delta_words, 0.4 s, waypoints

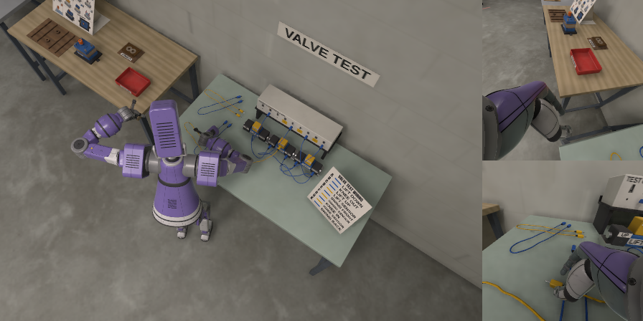R -163 2165 1175, -29 90 32, 74 0 67, 14, tips 15 26 124, 15 68 126, 7 43 74, -10 40 66. L -563 1954 1172, 57 79 24, 78 -42 -47, 13, tips 15 -27 124, 15 -67 125, 7 -43 74, -10 -40 66. Base. Camera 2198, 2 91 41, 100 -2 0

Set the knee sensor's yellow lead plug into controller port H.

R left 3 down 17 away 3 tipaway 0 close 1t499501500i499500500m499500500r500500500 L right 0 open 1t500500500i500500500m500499500r500500500 B500500500
